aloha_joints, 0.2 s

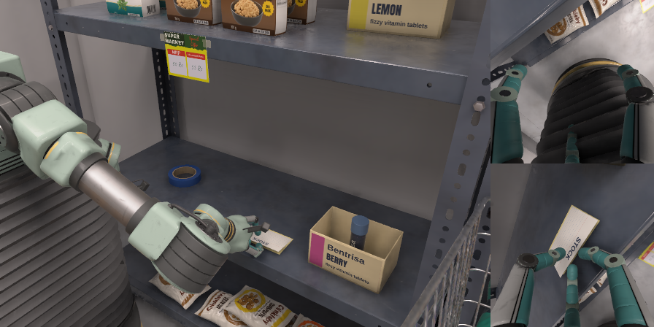R joints 5 66 -47 111 8 -48 -91, 450 -403 475, 74 -4 -67, -67 0 -74, 24, tips 0 -20 147, 17 10 147, -17 10 146. L joints 50 12 -94 106 84 -109 -139, 313 -16 442, 0 0 -100, 0 -100 0, 142, tips 0 82 147, 71 -41 147, -71 -41 147. Torso joints 110. Camera -273 -903 1207, 71 51 -49, 58 -82 -2
[0.880, 0.210, -1.649, 1.859, 1.470, -1.901, -2.422, 1.00, 0.000, 0.082, 0.147, 0.071, -0.041, 0.147, -0.071, -0.041, 0.147, 0.088, 1.147, -0.813, 1.942, 0.142, -0.831, -1.582, 0.17, 0.000, -0.020, 0.147, 0.017, 0.010, 0.147, -0.017, 0.010, 0.146, 0.110]

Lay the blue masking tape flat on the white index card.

[0.880, 0.210, -1.649, 1.858, 1.470, -1.900, -2.423, 1.00, 0.000, 0.082, 0.147, 0.071, -0.041, 0.147, -0.071, -0.041, 0.147, 0.091, 1.197, -0.825, 2.112, 0.267, -0.988, -1.583, 0.25, 0.000, -0.026, 0.147, 0.022, 0.013, 0.147, -0.022, 0.012, 0.147, 0.110]
